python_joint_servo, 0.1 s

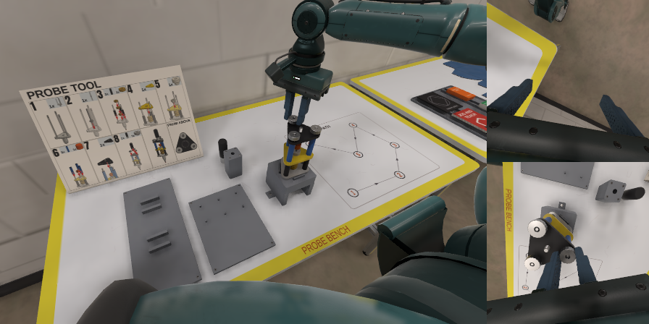R joints 112 62 -110 98 100 -88 99, 463 -347 1041, 0 0 -100, 91 42 0, 24. L joints 93 96 -99 136 -94 86 -123, 278 360 967, 0 0 -100, -29 96 0, 110. Torso joints 427. Base. Head -26 46. Camera 102 -35 1356, 63 -30 -72, -43 -90 0
right.servo_j([1.956, 1.088, -1.924, 1.707, 1.737, -1.538, 1.726])
right.gripper.move(0.024)
left.servo_j([1.621, 1.679, -1.728, 2.376, -1.648, 1.497, -2.146])
left.gripper.move(0.110)
torso.move(0.427)
base.move(0.000, 0.000, 0.000)
head.move(-0.450, 0.798)

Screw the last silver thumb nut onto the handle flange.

right.servo_j([2.007, 1.077, -1.977, 1.701, 1.763, -1.530, 2.173])
right.gripper.move(0.000)
left.servo_j([1.631, 1.681, -1.718, 2.378, -1.635, 1.512, -2.147])
torso.move(0.422)
